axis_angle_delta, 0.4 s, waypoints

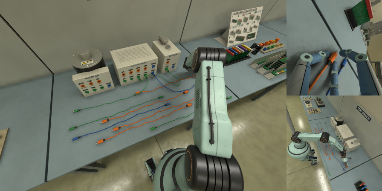R 501 -554 21, 1 -82 -57, -87 -29 41, 31, tips 0 -22 146, 21 12 147, -20 13 146. Base. Head -22 55. Camera 39 183 670, 53 -22 -82, -38 -93 0

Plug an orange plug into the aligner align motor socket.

position: -0.1 0.0 -0.3; rotation: 0.49 0.87 -0.02 0.4; gripper: 1.2; thumb: 0.0 0.8 0.1; index: -0.8 -0.5 0.0; middle: 0.7 -0.6 0.0
base: 0.0 0.0 0.0
